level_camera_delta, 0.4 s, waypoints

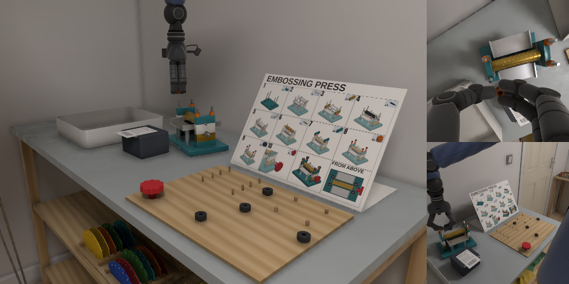R -125 206 1256, 0 100 -1, 17 -1 -99, 2, tips 0 -14 158, 15 10 160, -15 11 160. Base. Camera 389, 0 29 96, 100 0 0

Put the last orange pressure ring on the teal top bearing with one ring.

R496516510501498500498t500502499i500499499m500498499 B500500500
